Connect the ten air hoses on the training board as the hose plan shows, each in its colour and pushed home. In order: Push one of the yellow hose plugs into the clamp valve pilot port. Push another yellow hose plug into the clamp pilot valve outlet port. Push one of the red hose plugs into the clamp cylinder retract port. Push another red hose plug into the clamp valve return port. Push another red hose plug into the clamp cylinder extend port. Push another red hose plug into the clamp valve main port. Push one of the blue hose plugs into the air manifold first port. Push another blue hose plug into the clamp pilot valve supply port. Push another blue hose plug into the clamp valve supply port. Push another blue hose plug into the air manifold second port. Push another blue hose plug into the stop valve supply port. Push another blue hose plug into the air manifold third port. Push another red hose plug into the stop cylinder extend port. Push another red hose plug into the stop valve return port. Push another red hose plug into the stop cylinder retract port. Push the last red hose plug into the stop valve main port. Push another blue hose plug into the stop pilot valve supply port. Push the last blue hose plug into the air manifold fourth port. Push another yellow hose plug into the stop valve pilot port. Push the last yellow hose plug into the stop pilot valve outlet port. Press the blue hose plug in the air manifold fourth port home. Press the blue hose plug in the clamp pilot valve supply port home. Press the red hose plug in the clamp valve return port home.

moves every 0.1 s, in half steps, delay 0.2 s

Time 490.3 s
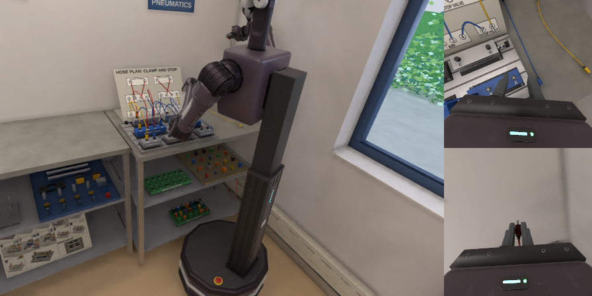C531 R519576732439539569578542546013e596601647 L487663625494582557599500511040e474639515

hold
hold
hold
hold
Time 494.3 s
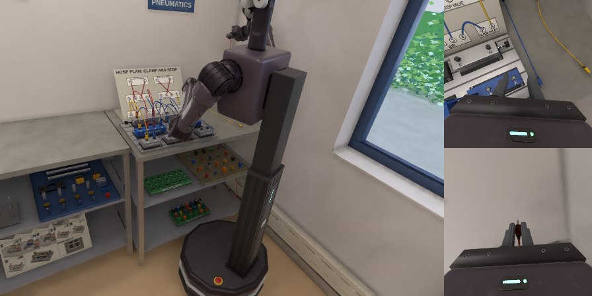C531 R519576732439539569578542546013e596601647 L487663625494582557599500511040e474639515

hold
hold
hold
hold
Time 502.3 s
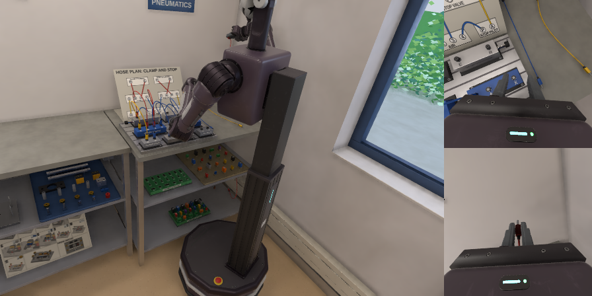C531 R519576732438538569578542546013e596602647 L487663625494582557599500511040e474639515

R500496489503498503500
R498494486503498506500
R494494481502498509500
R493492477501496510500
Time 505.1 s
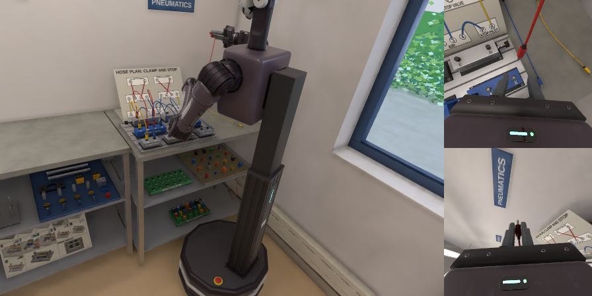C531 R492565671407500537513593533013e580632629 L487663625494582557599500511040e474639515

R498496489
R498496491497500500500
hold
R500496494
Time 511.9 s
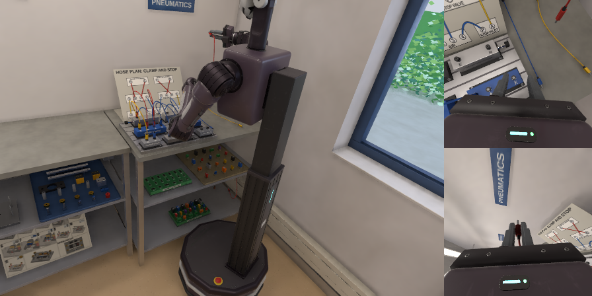C531 R491564668407501535512595529013e580631630 L487663625494582557599500511040e474639515

hold
hold
hold
hold
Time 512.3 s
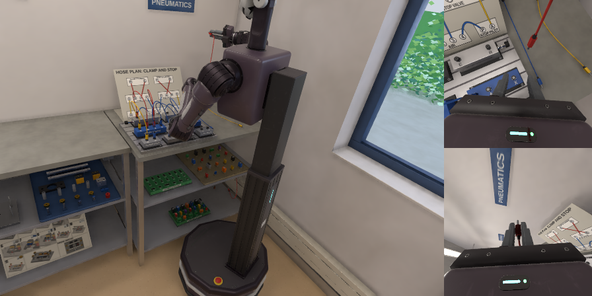C531 R491564668407501535512595529013e580631630 L487663625494582557599500511040e474639515

hold
hold
hold
hold
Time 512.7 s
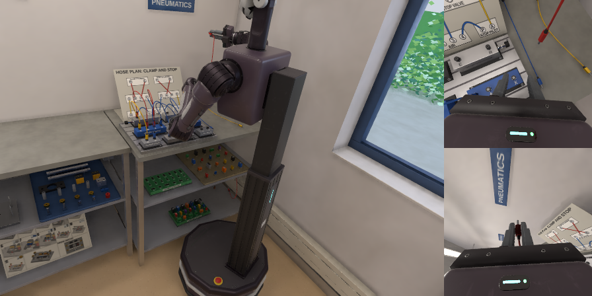C531 R491564668407501535512595529013e580631630 L487663625494582557599500511040e474639515

hold
hold
hold
hold
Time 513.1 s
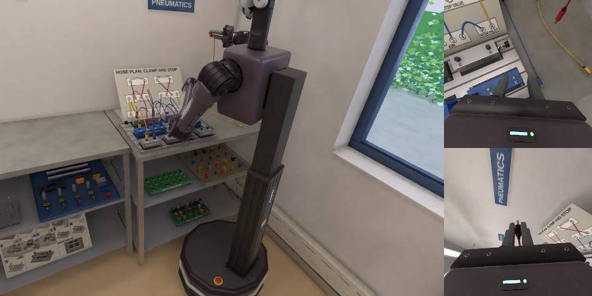C531 R491564668407501535512595529013e580631630 L487663625494582557599500511040e474639515

hold
hold
hold
hold
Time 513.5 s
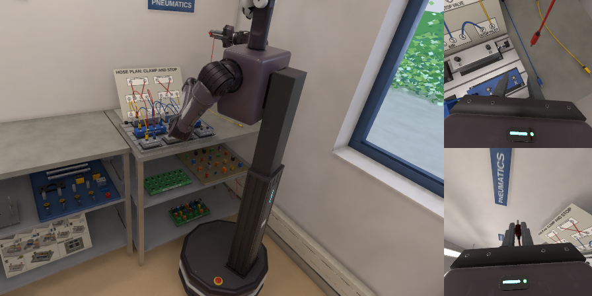C531 R491564668407501535512595529013e580631630 L487663625494582557599500511040e474639515

hold
hold
hold
hold
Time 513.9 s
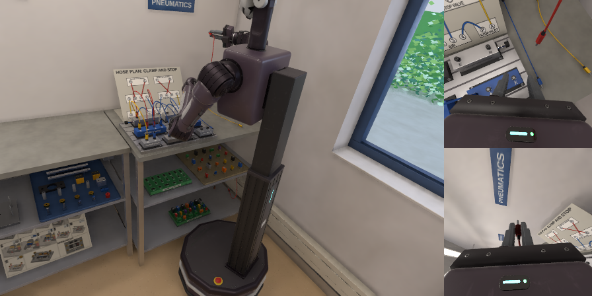C531 R491564668407501535512595529013e580631630 L487663625494582557599500511040e474639515

hold
hold
hold
hold
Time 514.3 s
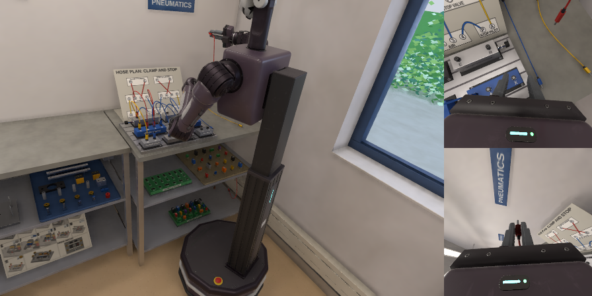C531 R491564668407501535512595529013e580631630 L487663625494582557599500511040e474639515

hold
hold
hold
hold
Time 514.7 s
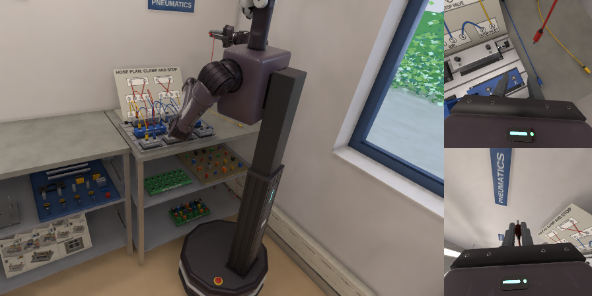C531 R491564668407501535512595529013e580631630 L487663625494582557599500511040e474639515

hold
hold
hold
hold
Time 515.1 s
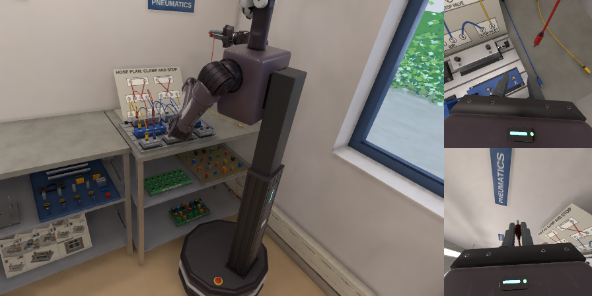C531 R491564668407501535512595529013e580631630 L487663625494582557599500511040e474639515

hold
hold
hold
hold
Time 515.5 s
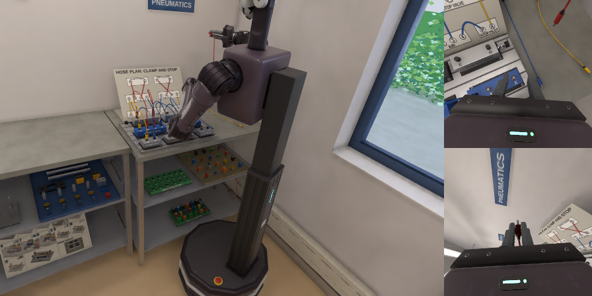C531 R491564668407501535512595529013e580631630 L487663625494582557599500511040e474639515

hold
hold
hold
hold
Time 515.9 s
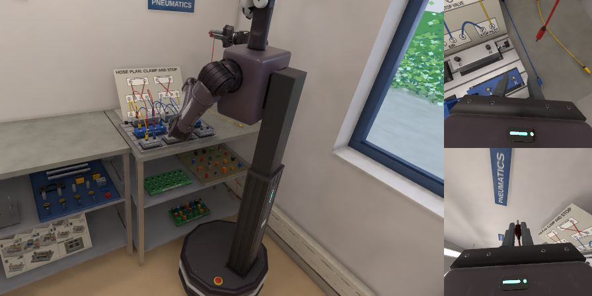C531 R491564668407501535512595529013e580631630 L487663625494582557599500511040e474639515

hold
hold
hold
hold
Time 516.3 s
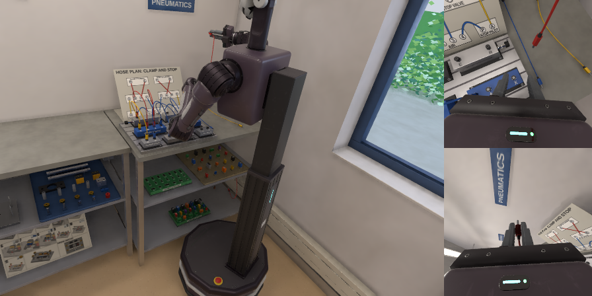C531 R491564668407501535512595529013e580631630 L487663625494582557599500511040e474639515

hold
hold
hold
hold
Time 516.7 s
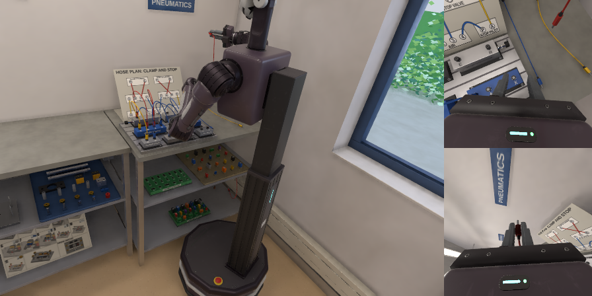C531 R491564668407501535512595529013e580631630 L487663625494582557599500511040e474639515

hold
hold
hold
hold
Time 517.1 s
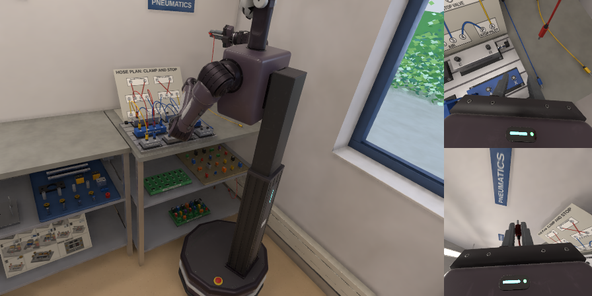C531 R491564668407501535512595529013e580631630 L487663625494582557599500511040e474639515

hold
hold
hold
hold
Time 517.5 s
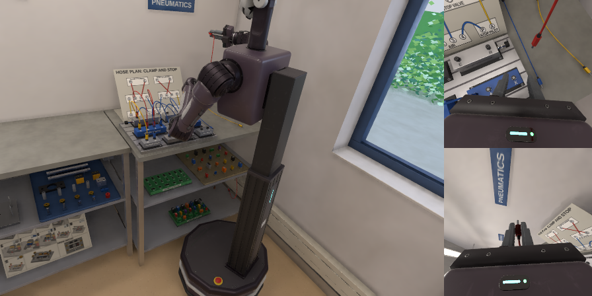C531 R491564668407501535512595529013e580631630 L487663625494582557599500511040e474639515

hold
hold
hold
hold
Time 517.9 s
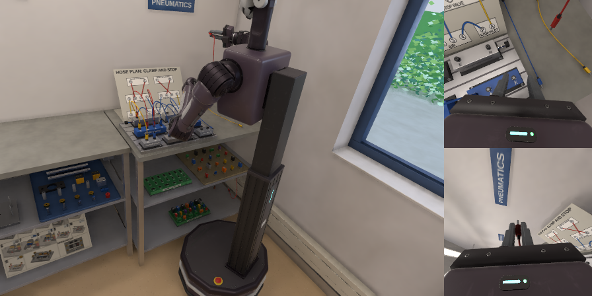C531 R491564668407501535512595529013e580631630 L487663625494582557599500511040e474639515

hold
hold
hold
hold
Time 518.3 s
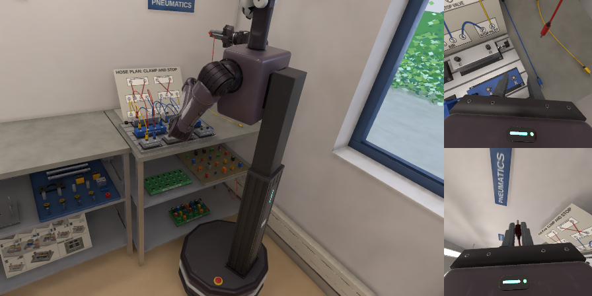C531 R491564668407501535512595529013e580631630 L487663625494582557599500511040e474639515

hold
hold
hold
hold
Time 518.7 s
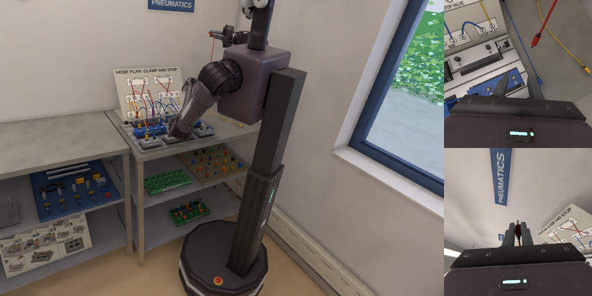C531 R491564668407501535512595529013e580631630 L487663625494582557599500511040e474639515

hold
hold
hold
hold
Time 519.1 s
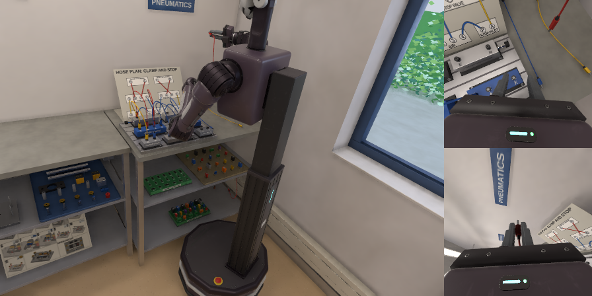C531 R491564668407501535512595529013e580631630 L487663625494582557599500511040e474639515

hold
hold
hold
hold
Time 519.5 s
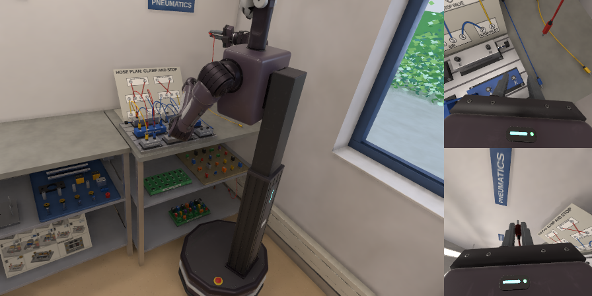C531 R491564668407501535512595529013e580631630 L487663625494582557599500511040e474639515

hold
hold
hold
hold
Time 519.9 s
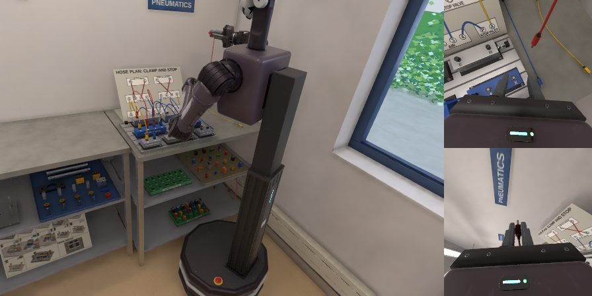C531 R491564668407501535512595529013e580631630 L487663625494582557599500511040e474639515

hold
hold
hold
hold
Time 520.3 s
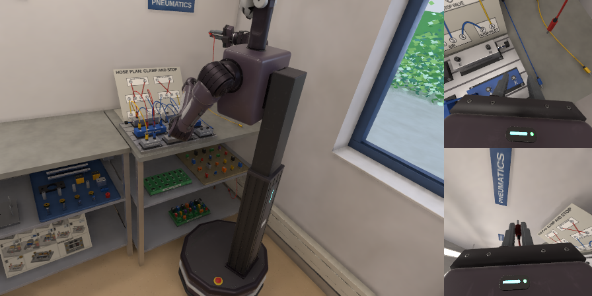C531 R491564668407501535512595529013e580631630 L487663625494582557599500511040e474639515

hold
hold
hold
hold
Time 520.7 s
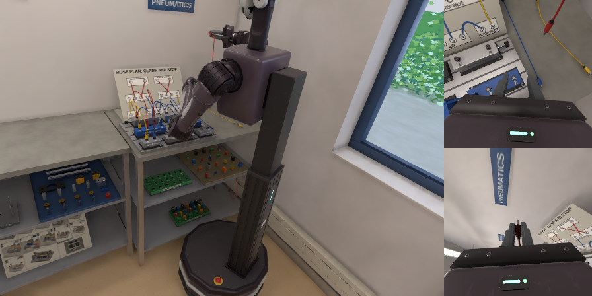C531 R491564668407501535512595529013e580631630 L487663625494582557599500511040e474639515

hold
hold
hold
hold
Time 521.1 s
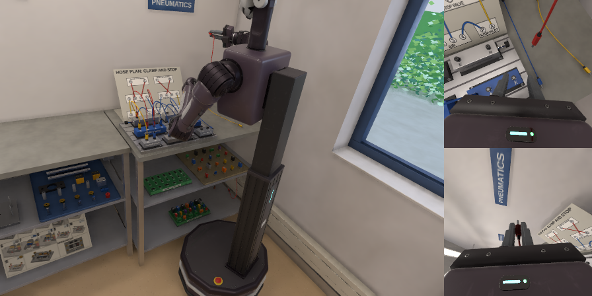C531 R491564668407501535512595529013e580631630 L487663625494582557599500511040e474639515

hold
hold
hold
hold
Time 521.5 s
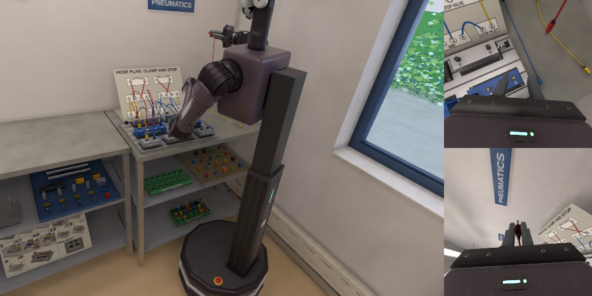C531 R491564668407501535512595529013e580631630 L487663625494582557599500511040e474639515

hold
hold
hold
hold
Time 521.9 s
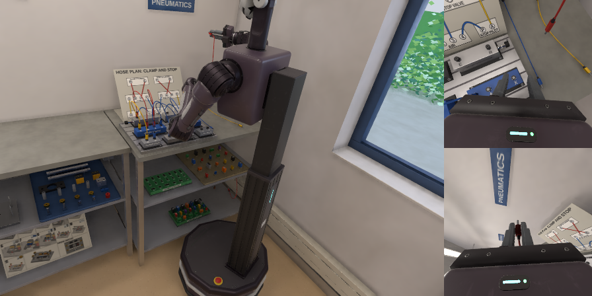C531 R491564668407501535512595529013e580631630 L487663625494582557599500511040e474639515

hold
hold
hold
hold
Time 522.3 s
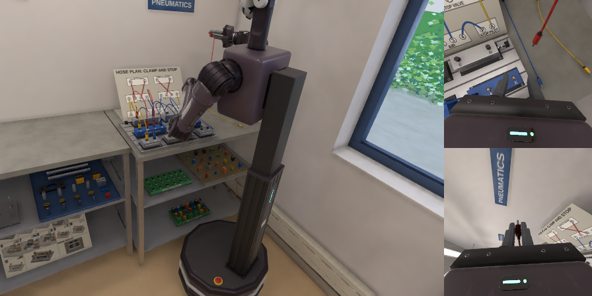C531 R491564668407501535512595529013e580631630 L487663625494582557599500511040e474639515

hold
hold
hold
hold
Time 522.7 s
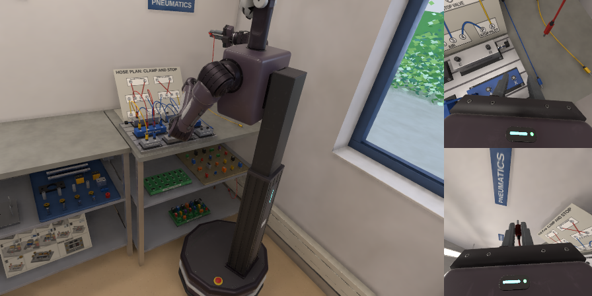C531 R491564668407501535512595529013e580631630 L487663625494582557599500511040e474639515

hold
hold
hold
hold
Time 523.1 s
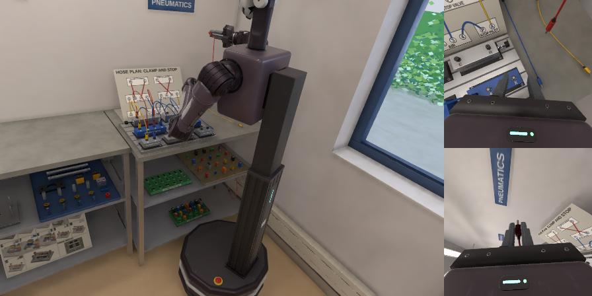C531 R491564668407501535512595529013e580631630 L487663625494582557599500511040e474639515

hold
hold
hold
hold
